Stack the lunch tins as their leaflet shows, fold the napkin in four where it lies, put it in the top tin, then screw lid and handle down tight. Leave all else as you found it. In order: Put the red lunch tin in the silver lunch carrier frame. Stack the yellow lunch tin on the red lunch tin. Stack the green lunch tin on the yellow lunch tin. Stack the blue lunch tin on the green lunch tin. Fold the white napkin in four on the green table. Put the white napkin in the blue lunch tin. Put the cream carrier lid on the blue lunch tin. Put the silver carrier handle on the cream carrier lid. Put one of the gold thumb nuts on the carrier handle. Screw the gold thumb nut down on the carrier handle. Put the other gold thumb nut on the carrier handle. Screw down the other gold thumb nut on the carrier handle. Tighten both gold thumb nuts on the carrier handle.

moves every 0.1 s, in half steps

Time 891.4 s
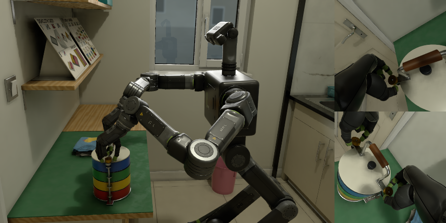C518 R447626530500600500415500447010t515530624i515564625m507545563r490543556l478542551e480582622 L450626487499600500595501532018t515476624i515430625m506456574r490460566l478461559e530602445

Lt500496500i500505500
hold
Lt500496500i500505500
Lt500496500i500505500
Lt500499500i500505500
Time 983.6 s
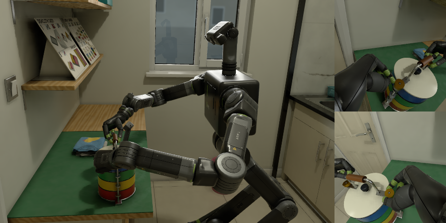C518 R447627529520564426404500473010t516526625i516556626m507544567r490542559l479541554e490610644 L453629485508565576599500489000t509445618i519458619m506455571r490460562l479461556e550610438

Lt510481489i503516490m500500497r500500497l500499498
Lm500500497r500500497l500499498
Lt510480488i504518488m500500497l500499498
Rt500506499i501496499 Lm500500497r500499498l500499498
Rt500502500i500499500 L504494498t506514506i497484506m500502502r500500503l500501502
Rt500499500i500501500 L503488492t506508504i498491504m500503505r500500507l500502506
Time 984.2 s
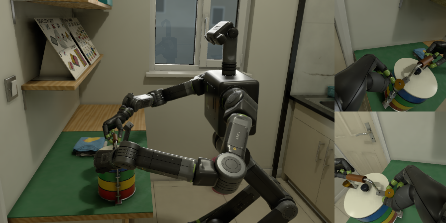C518 R447627529520564426404500473010t516525625i516557625m507544567r490542559l479541554e490610644 L453628485508565576599500489000t509447619i519457620m506454569r490459559l479460553e550610438

Rt500499500 L500478480t508498500i500500501m500503503r500500505l500501504
Rt500498500i500501500 L499470472498498500500t508495499i500504499m500501499r500499501l500500501
Rt500498500i500502500 L504462466494496499500t509494498i501504498m500500497r500499498l500499498
Rt500496500i499505500 L512456465490492501500t509492497i501505497r500500497
R502496504500496500500t500492500i499514500m500500504r500499503l500499502 L516452464488488501500t509491497i501505497m500500497r500500497l500499498
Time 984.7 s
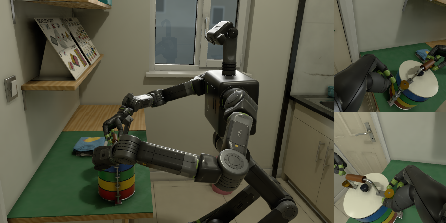C518 R447628529520564426404500473015t516522625i516560625m507544567r490542559l479541554e490610644 L454621477506567574600500492000t509448619i519457620m506456570r490459562l479460556e551605436

R501496506500492500500t500495500m500500505r500499505 L516452464486486500500i500506497
R499496508500490500500t499499500m500500505 L514456467486488500500t508490496i501506497r500499499
R499498506500490500500t500503500m500499503r500499503l500499504 L512460471486490502500t509489495i502507496m501501498r500499499l500500499
R499498506500490500500m500500503r500500502 L509470479490492501500t509488495i502508496
R502498504500492500500 L508480487494494501500t509487494m500500498
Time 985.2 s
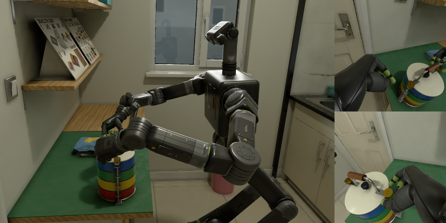C518 R447627530526564428406500466023t515520625i515572625m507543573r490540565l479539558e489608645 L456612468498575566600500502000t508447619i519458620m507455569r490458559l478460554e556598432

R502496504498494500500r500500501l500500501 L507488495496496500500i502509495m500500497r500500499
R502496502 Lt509486493i502510494l500499499
Lt509485493i502511494
Lt509484492i502511493m500501498
Lt509483492i502511493r499500499
Lt509483491i502512492l500500499
Rt500503500i500498500 Lt509482490i502512492r500499499
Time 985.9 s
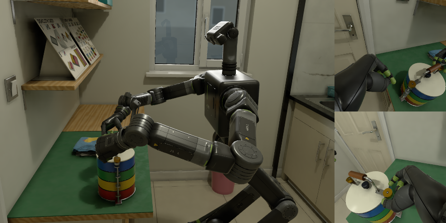C518 R447627531528564428407500463023t516520625i515572625m507544574r490540566l479539559e489608645 L457610467497576564600500504000t509446619i519460619m506455566r490458558l478459552e557597432

R504500502500502502500t500507500i500495500 Lt508492496i500503498m500501500r500500501l501501501
R506502503500504502500 Lt506518505i497480506m500500502r500501504l500500502
R505500505500504500500t500503500i500495500 Lt503537506i497463507m500502505l501502505
Rt499500499i500495500 Lt503543505i497461506m500501505r500503504l500501503
R500498502i500495500 Lt505534503i496469503m500501505r500502504
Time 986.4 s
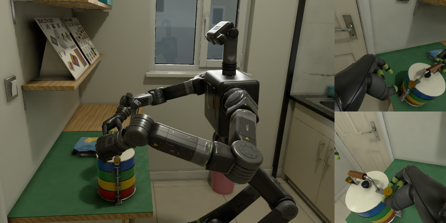C518 R447628531526564428406500466015t516525625i515565626m507544574r490540566l479539559e490608646 L457610467497576564600500504027t513482625i517423626m506456571r490460563l479461556e557597432

Ri500495500 Ll500500502
Ri500494500 Lm500500502
Ri501494500 Lr500499501
Rt500509498i501492497m500500499r500500499 Li500499500r500499501l500500502
R504498502t501519495i503483493m500500497r500500497l500500498
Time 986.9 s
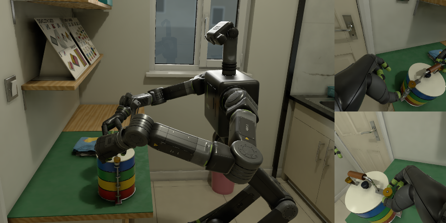C518 R447628531526564428406500466012t515525624i516561626m507544574r490540565l479539559e490608646 L457610467497576564600500504040t515491624i515416626m506456574r490460566l478461559e557597432

Rt502527491i504475488
Rt503530490i506472487m500500497r500500497l501500497
Rt503531488i505469484m500500497r500500497
Rt503532487i504467482m500500497l501501498
Ri507468483m500500497r500500497l500500498
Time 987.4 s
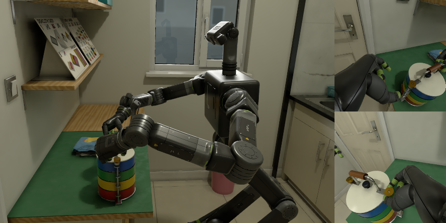C518 R448628530527564428406500465008t516529624i516559625m507544569r490540561l480540555e490609645 L457611467497576564600500504040t515491624i515416626m506456574r490460566l478461560e557597432

Rm500500497l500500498
Rm500500497r500501497l500500498
L502496504
Rm500500497r500501498l500501498
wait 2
R502498502500500500500m500501499r499501499l500501499
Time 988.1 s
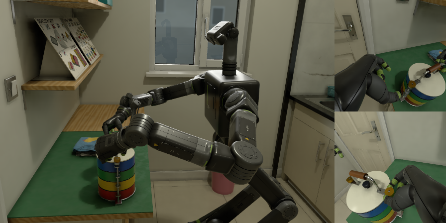C518 R448628530527564428406500465008t516529624i516559625m507544563r490541557l479540552e490609645 L457610467497576564600500504040t515491624i515416626m506456574r490460566l478461560e557597432

hold
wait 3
Rt501516495i503483493
Rt500499500i500499500
Ri500501500
Rt500499500i500501500
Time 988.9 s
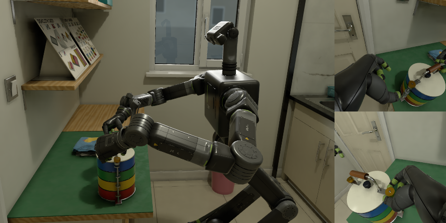C518 R448628530527564428406500465010t516528624i516561625m507545563r490542556l479541551e490609645 L457610467497576564600500504040t515491624i515416626m506456574r490460566l478461560e557597432

Rt500499499i500501499
Rt500498499i500501499
Rt499495500i499508500m500498503r500500503l500500502
Rt499494501i499509500m500498505r500499504l500499503
Rt499497501m499499508r501497504l501498504
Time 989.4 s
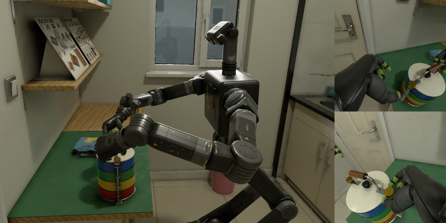C518 R448628530527564428406500465019t515522624i515569625m507543567r490541560l478540554e490609645 L457610467497576564600500504040t515491624i515416626m506456574r490460566l478461560e557597432

Rt499501501i500502500r500499505l500498505
R502498504m500500503r500500504l500500503
R499498508m500500502r500501503l500500503
R497498512500502500500m500500502r500500502
Rm500500502r500500502
